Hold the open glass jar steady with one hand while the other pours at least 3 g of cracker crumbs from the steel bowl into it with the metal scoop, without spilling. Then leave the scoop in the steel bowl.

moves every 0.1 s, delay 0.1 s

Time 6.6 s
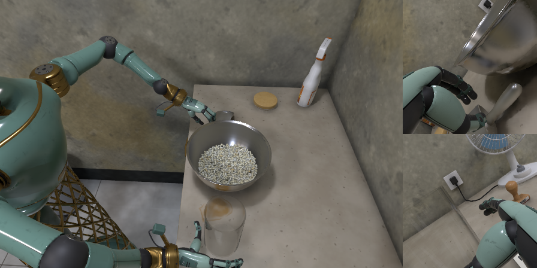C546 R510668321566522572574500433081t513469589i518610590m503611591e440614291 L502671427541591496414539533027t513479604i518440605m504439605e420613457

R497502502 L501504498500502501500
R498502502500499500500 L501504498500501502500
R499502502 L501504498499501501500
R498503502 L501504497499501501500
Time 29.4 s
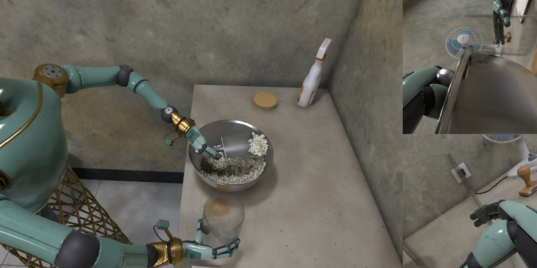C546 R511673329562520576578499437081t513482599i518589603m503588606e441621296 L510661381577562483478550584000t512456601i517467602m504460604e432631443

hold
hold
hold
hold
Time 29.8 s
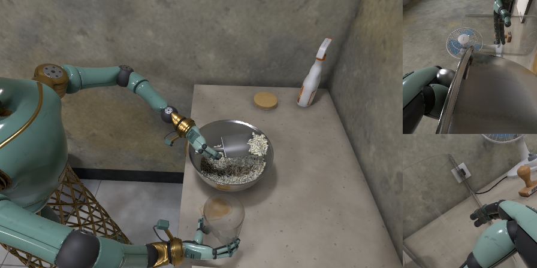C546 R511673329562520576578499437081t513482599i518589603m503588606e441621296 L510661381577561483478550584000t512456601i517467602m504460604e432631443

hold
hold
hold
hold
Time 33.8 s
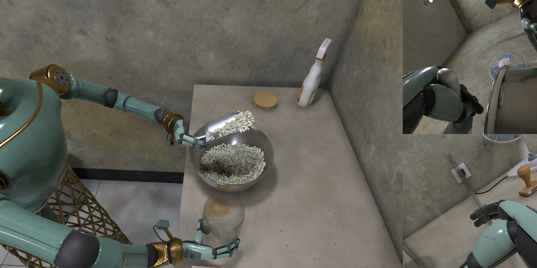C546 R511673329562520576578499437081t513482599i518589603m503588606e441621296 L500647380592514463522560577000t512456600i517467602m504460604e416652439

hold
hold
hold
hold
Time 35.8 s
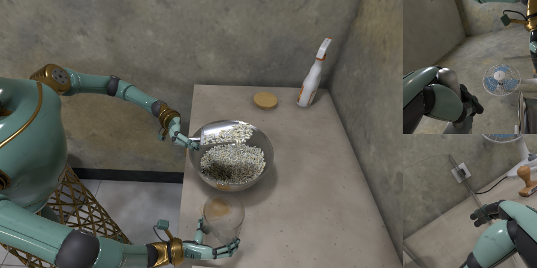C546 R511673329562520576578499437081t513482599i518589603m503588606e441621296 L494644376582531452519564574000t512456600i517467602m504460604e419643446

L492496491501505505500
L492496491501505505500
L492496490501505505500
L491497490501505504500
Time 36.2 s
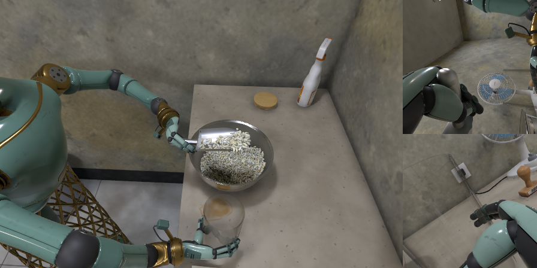C546 R511673329562520576578499437081t513482599i518589603m503588606e441621296 L491643372575539447519565574000t512456600i517467602m504460604e422638448

L491497490501505504500
L492498489501504503500
L492499487500504502500
L492499486500504501500
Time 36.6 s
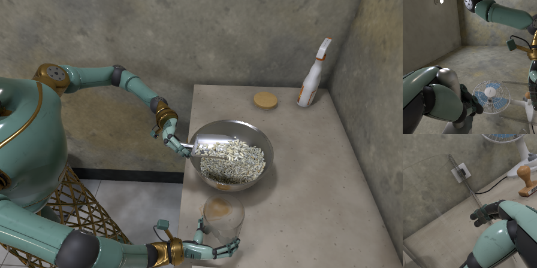C546 R511673329562520576578499437081t513482599i518589603m503588606e441621296 L488643367569544443520565573000t512456600i517467602m504460604e425634448

L492499486500503501500
L492499485500503501500
L492499485500503500500
L491499484499503500500
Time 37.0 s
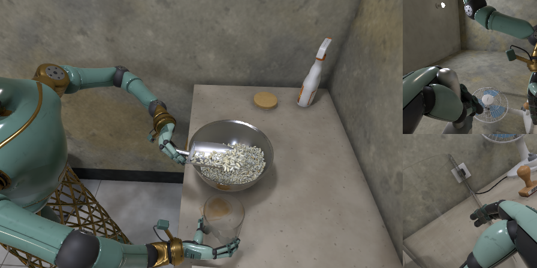C546 R511673329562520576578499437081t513482599i518589603m503588606e441621296 L485643361565545439522566572000t512456600i517467602m504460604e427634446

L491499484499502501500
L491500484500502501500
L492500484500502501500
L492499484500502501500
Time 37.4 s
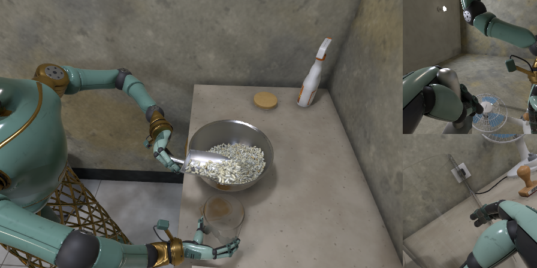C546 R511673329562520576578499437081t513482599i518589603m503588606e441621296 L482643354562546436524566571000t512456600i517467602m504460604e430635443

L492498485501502501500i497518488
L492498485501502501500
L492499486501501502500
L493499487501501503500
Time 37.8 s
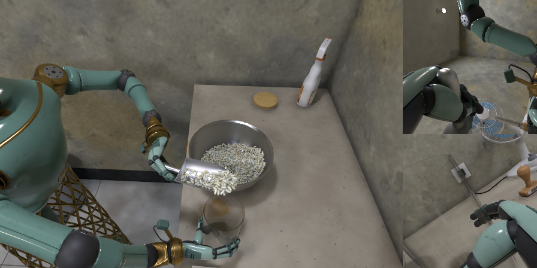C546 R511673329562520576578499437081t513482599i518589603m503588606e441621296 L479642347559548435524566571000t512456600i517467602m504460604e433634440

L494499488501501502500i497519487
L494499489501501502500
L495498490501501502500
L495498491501501502500
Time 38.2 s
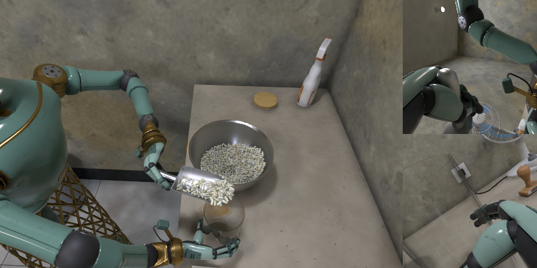C546 R511673329562520576578499437081t513482599i518589603m503588606e441621296 L477642342556551435522566571000t512456600i517467602m504460604e437631437

L496499492
L496499493500500501500
L497499495500500501500
L497499497501500501500
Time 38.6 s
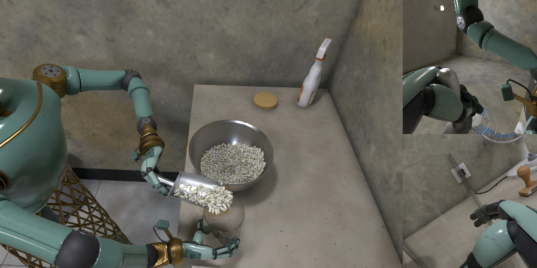C546 R511673329562520576578499437081t513482599i518589603m503588606e441621296 L476642338554553435521566572000t512456600i517467602m504460604e439630434

L497500498
L497500498500500500500
hold
hold
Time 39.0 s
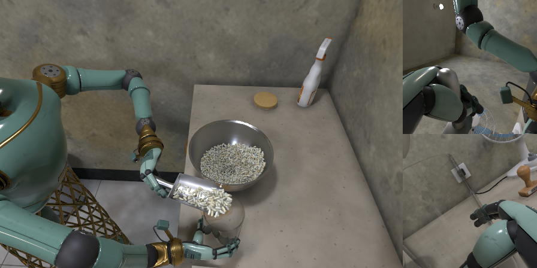C546 R511673329562520576578499437081t513482599i518589603m503588606e441621296 L475642337554554435520566572000t512456600i517467602m504460604e440629433

hold
hold
hold
L499499500500500500500
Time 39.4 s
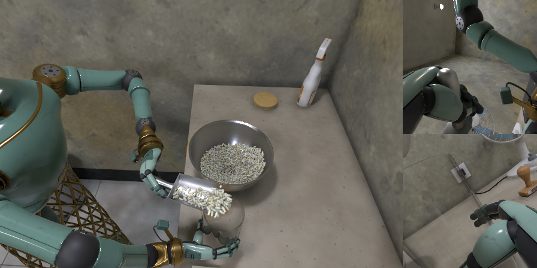C546 R511673328562520576578499437081t513482599i518589603m503588606e441621296 L475642337554554435520566572000t512456600i517467602m504460604e440629433

L500499500
L502499499501500501500
L503499499501499502500
L503498499501499502500
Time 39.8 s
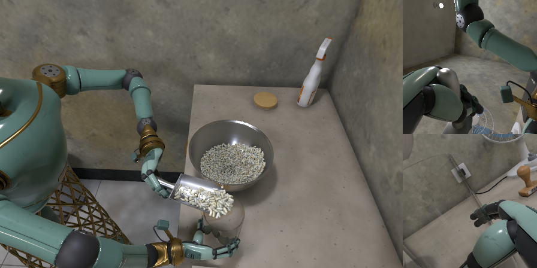C546 R511673329562520576578499437081t513482599i518589603m503588606e441621296 L477642337553556436519566573000t512456600i517467602m504460604e440628433

L503498498501499503500
L503498498501499504500
L503497498502499504500
L501496498502499504500
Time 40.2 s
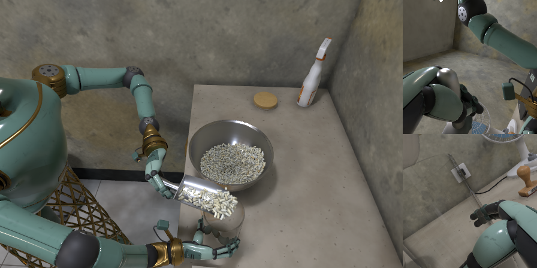C546 R511673328562520576578499437081t513482599i518589603m503588606e441621296 L479642336551559438514566574000t512456600i517467602m504460604e442625432

L500497498502499505500
L500497498502499505500
L500496498502499505500
L500496498502499505500
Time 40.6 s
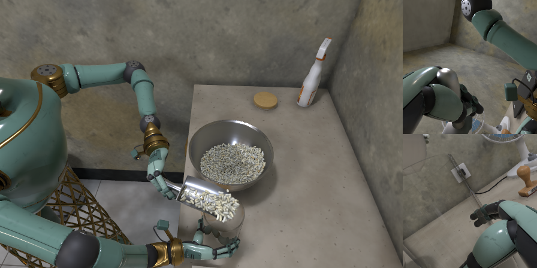C546 R511673328562520576578499437081t513482599i518589603m503588606e441621296 L479641335547565440508564576000t512456600i517467602m504460604e444619430

L500496498502498505500
Rt498506502m501489501 L500496498502498506500
L500495498502499506500
L500495497501499505500
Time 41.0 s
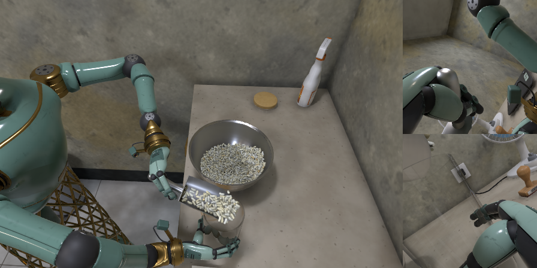C546 R511673328562520576578499437081t513482599i518589603m504588606e441621296 L480639334542571443500562578000t512456600i517467602m504460604e445612428

L499496497501499505500
L499497498502499505500
L500497499502498504500
L500497500501498504500
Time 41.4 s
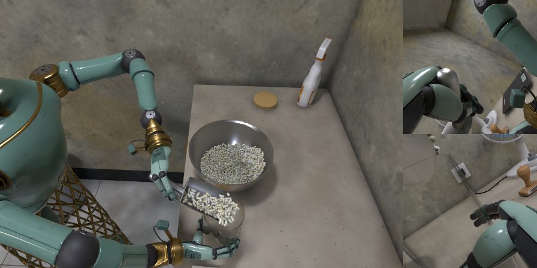C546 R511673328562520576578499437081t513482599i518589603m504588606e441621296 L480638333537575446494560580000t512456600i517467602m504460604e446607426

L499498500501499503500
L499498500
L498499500500500501500
L498499500
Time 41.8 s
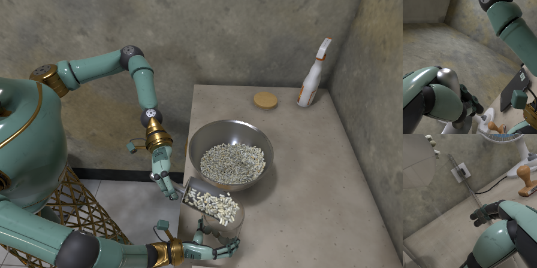C546 R511673328562520576578499437081t513482599i518589603m504588606e441621296 L481637333534577447490559580000t512456600i517467602m504460604e446603425

hold
hold
hold
hold
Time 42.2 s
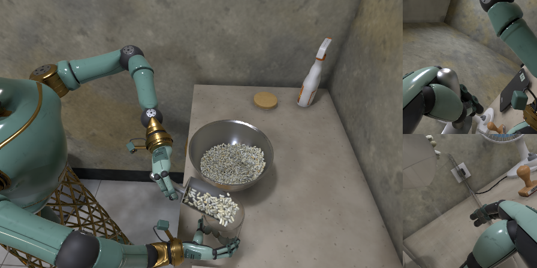C546 R511673328562520576578499437081t513482599i518589603m504588606e441621296 L481637333534578447490559580000t512456600i517467602m504460604e446603425

hold
L498500501
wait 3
L499499501
hold
L498499500501500501500
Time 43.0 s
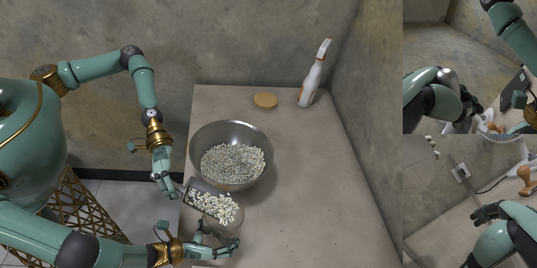C546 R511673328562520576578499437081t513482599i518589603m504588606e441621296 L481637333534578447490559580000t512456600i517467602m504460604e446603425

L498498499501499502500
L499498499501499502500
L499498500501499503500
L499497500501499503500
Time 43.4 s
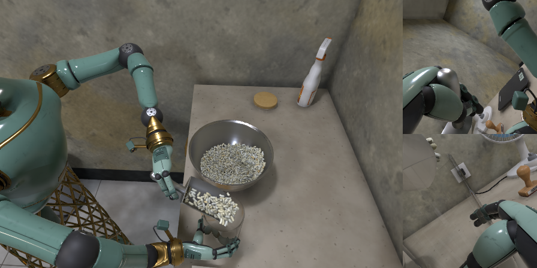C546 R511673328562520576578499437081t513482599i518589603m504588606e441621296 L481637333532579448487558581000t512456600i517467602m504460604e446601424

L499497499501499503500t510477485i497518488
L500497499501499504500
L500497499501499504500
L499497499501499504500i497518487
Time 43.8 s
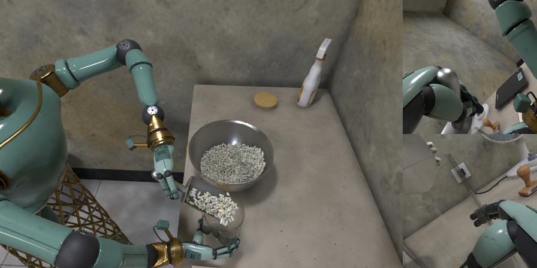C546 R511673328562520576578499437081t513482599i518589603m504588606e441621296 L482636333528582450483555581000t512456600i517467602m504460604e446597422

L499497499501498504500
L500498499501498503500
L500497498501499503500
L500497498501499504500
